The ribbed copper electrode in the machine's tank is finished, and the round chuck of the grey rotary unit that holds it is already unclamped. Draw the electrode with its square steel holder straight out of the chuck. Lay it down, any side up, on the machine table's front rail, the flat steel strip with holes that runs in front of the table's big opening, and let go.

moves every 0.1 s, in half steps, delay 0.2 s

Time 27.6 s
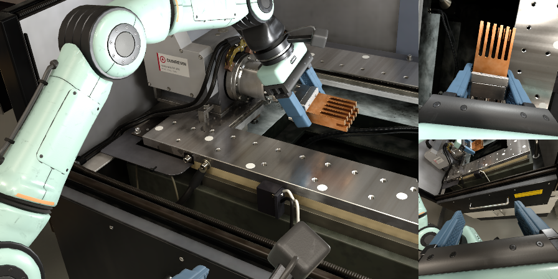C532 R504589331518556581587529461094e423544259 L535631475541591494444520420058e460564425

L458548425475500517500
L471546453
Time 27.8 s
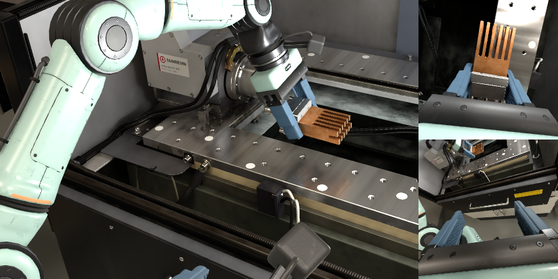C532 R504589331518556581587529461094e423544259 L530634467535592484443508418058e459562424

L482538472
L490526486
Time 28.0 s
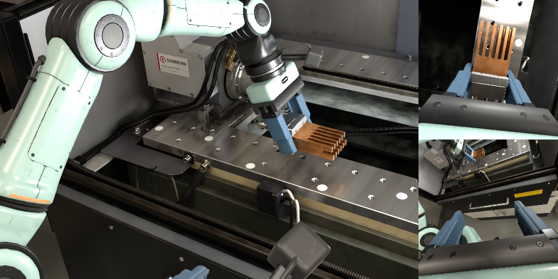C532 R504589331518556581587529461094e423544259 L528638462532593480443501418058e458562423

L494516494
hold
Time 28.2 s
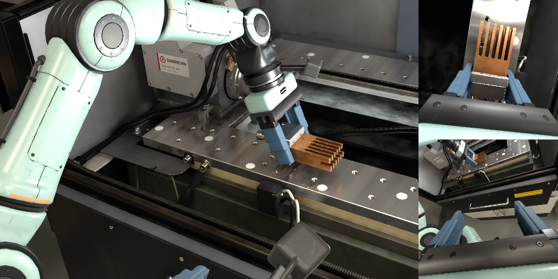C532 R504589331518556581587529461094e423544259 L527641461531593479443500418058e458562423

L497500498
hold
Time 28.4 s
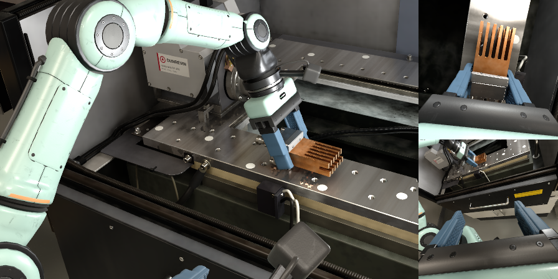C532 R504589331518556581587529460094e423544259 L527642461531593479443500418058e459562424

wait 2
L499504497499500502522
hold
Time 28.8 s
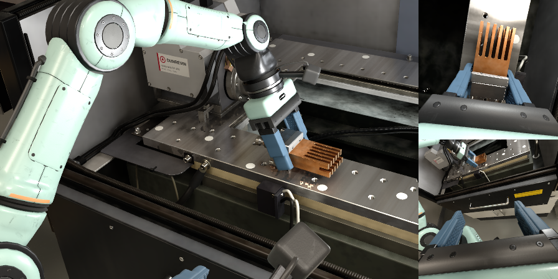C532 R504589331518556581587529461094e423544259 L527642461531593479443500418058e458562424

hold
hold
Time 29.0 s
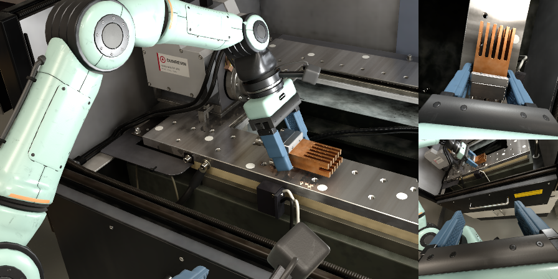C532 R503589331518556581587529461094e423544259 L527642460531593478443500418080e459562424

L497490501
L494470501
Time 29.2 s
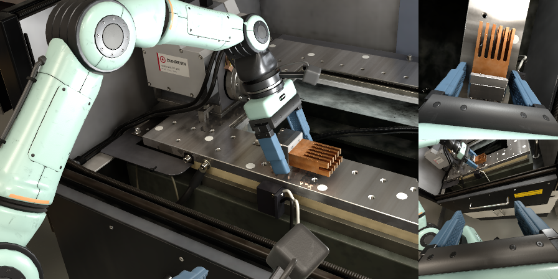C532 R503589331518556581587529461094e423544259 L527643460531593478443499418080e459562424

L491440503505500496500
L486414503511502490500
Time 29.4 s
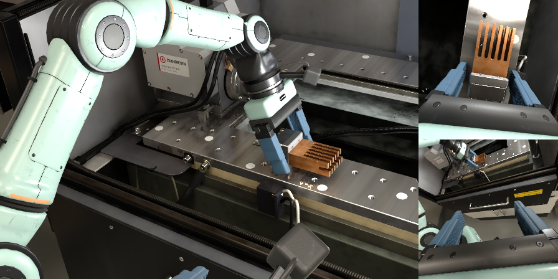C532 R503589331518556581587529461094e423544259 L526642460530593478443499418080e458562423

L480396501520502484500
L473388497527500480500
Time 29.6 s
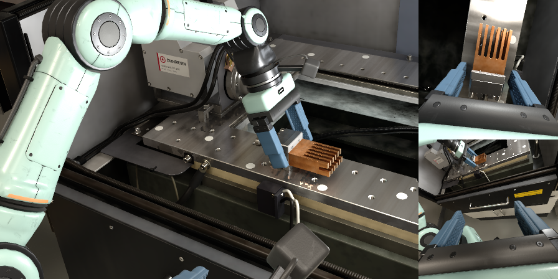C532 R503589331518556581587529461094e423544259 L526636461532593480443502418080e456559422

L467388488532500476500
L459392479535500475500
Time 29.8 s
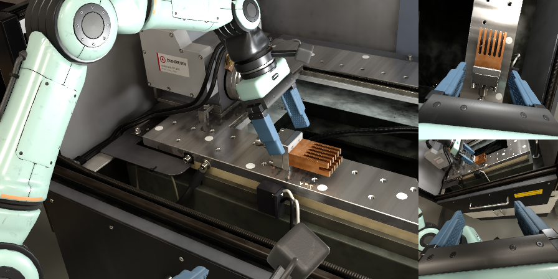C532 R503589331518556581587529461094e423544259 L524628461536592485443509419080e451554419

L457404470534500477500
L457420467529500481500
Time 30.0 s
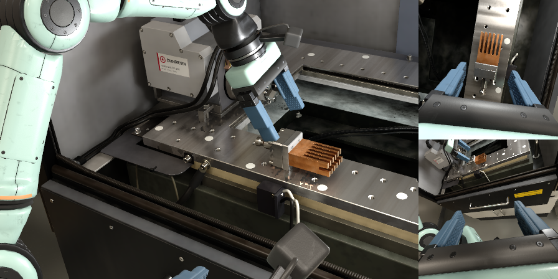C532 R503589331518556581587529461094e423544259 L521620460542590494444521420080e443549414

L466444471521500485500
L479466482513500491500
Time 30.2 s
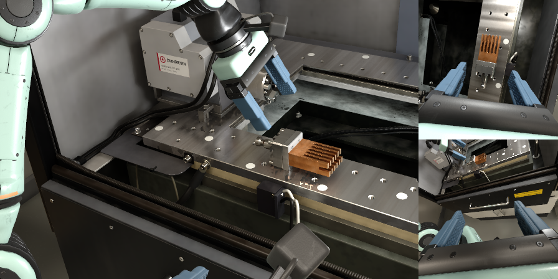C532 R503589331518556581587529461094e423544259 L517612457548587503446533422080e434544409

L489484491
hold
